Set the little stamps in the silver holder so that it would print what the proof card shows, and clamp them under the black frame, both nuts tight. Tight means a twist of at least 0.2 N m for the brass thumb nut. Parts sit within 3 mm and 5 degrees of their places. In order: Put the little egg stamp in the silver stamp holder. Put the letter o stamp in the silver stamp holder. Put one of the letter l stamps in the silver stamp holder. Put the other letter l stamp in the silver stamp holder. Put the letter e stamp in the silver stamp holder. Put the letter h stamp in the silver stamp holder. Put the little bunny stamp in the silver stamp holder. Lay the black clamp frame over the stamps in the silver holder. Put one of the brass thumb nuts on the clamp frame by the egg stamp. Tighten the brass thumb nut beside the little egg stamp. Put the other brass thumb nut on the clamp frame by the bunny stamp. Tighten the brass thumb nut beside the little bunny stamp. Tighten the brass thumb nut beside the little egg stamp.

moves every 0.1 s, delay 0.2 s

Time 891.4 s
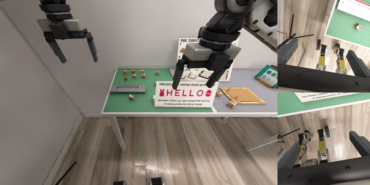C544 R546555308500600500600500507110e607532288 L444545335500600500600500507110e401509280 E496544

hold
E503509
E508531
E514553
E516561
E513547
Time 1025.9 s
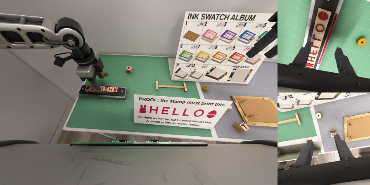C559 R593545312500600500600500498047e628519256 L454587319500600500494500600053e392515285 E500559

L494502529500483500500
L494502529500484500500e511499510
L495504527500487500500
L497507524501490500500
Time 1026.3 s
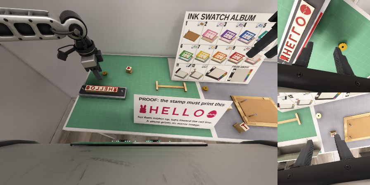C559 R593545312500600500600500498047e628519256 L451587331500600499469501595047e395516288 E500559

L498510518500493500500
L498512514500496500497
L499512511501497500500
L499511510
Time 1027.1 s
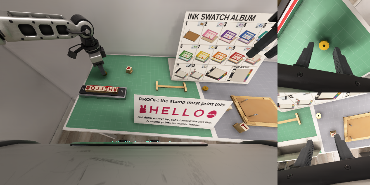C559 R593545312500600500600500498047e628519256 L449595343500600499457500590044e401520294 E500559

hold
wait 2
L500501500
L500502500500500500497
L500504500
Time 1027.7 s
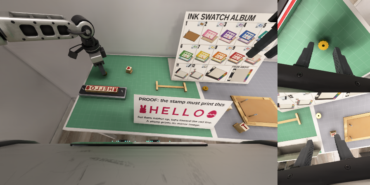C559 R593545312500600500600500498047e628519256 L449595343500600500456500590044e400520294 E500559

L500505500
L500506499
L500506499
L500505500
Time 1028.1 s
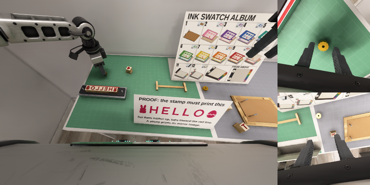C559 R593545312500600500600500498047e628519256 L449597343500600500456500590041e401521294 E500559

L500505500
L500506499501500500497
L499506499
L499506500500500500500
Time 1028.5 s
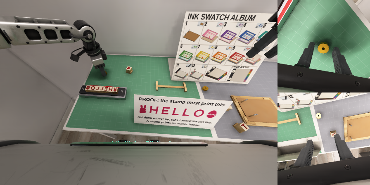C559 R593545312500600500600500498047e628519256 L449599343500600500456500590041e401522294 E500559

L499505500
L500504500
L500502500
L500501500
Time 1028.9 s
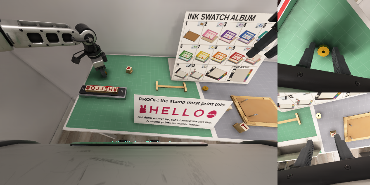C559 R593545312500600500600500498047e628519256 L449601343500600500456500590038e401523294 E500559

hold
hold
L500500500500500500493
hold
L500500500500500500493
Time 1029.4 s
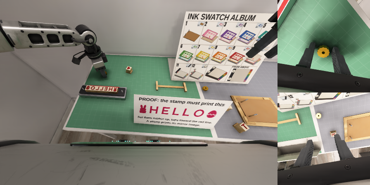C559 R593545312500600500600500498047e628519256 L449602343500600500456500590038e401523294 E500559

hold
L500500500500500500493
hold
hold
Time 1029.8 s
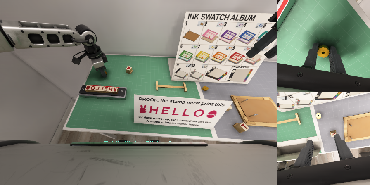C559 R593545312500600500600500498047e628519256 L449602343500600500456500590025e401523294 E500559

hold
L500498500
L500495500
L500491500
L499487500
L499483499
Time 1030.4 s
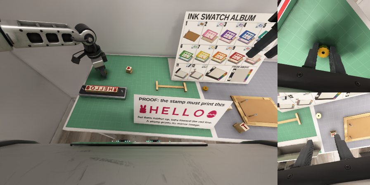C559 R593545312500600500600500498047e628519256 L449600342500600500456500590025e400522294 E500559

L497480497
L493477492
L489475486
L487478482e484487484
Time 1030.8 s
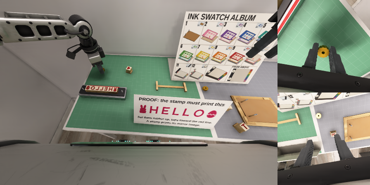C559 R593546312500600500600500498047e628519256 L447592341500600500456500590025e398519291 E500559

L485483480
L483490476
L482495473
L482498473
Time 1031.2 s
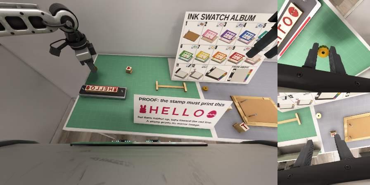C559 R593546312499600500600501498047e628519256 L441584332500600501456500590025e390515283 E500559

L481498473
L481499473
L482500474
L487503479
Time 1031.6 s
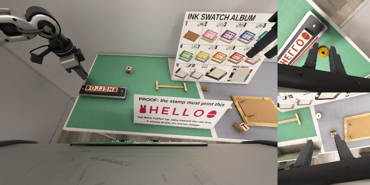C559 R593546312499600500600501498047e628519255 L433583320500600500456500590025e381516271 E500559

L492506485
L495507489
L497506491
L498504494
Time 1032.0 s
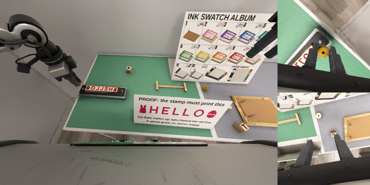C559 R593546312500600500600500498047e628519256 L429585313500600500456500590025e377518264 E500559

L499502497
hold
hold
L500500500
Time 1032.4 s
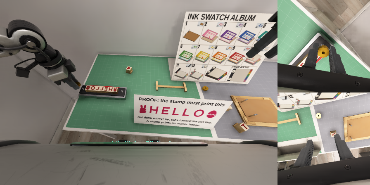C559 R593546312500600500600500498047e628519256 L428586311500600500456500590025e377519262 E500559

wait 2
L500501500
L501502500500499500500
L503504501
L504505502
L503506501
L501506500
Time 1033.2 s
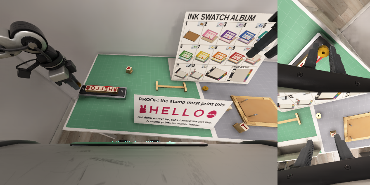C559 R593546312500600500600500498047e628519256 L429588311500600500455500589025e377519263 E500559

L500505500
L500504501
L500503501
L500502500
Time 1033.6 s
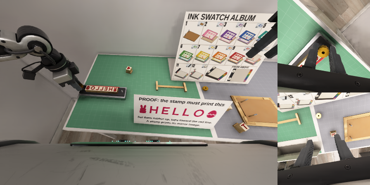C559 R593546312500600500600500498047e628519256 L429590312500600500455500589025e377520264 E500559

hold
hold
hold
hold
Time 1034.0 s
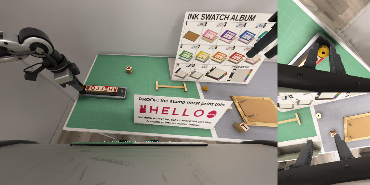C559 R593546312500600500600500498047e628519256 L429591312500600500455500589025e377520264 E500559

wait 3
L500501500
hold
L500501500
L500502500
hold
L500501500
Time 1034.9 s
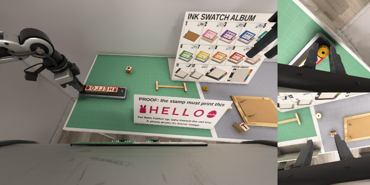C559 R593546312500600500600500498047e628519256 L429592312500600500455500589025e377520264 E500559

L500501501
hold
L500502500
hold
L500502500
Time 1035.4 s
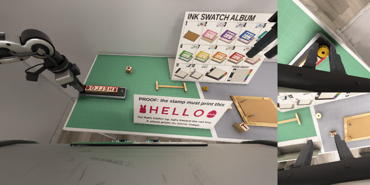C559 R593546312500600500600500498047e628519256 L430592312500600500455500589025e377520265 E500559

L500501500
L500501500
L500501500
L500502500
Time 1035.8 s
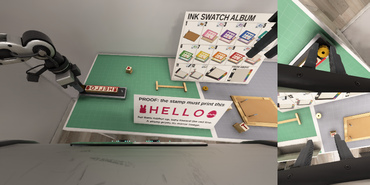C559 R593546312500600500600500498047e628519256 L430593312500600500455500589025e377521265 E500559

hold
hold
L500501500
hold
L499501501
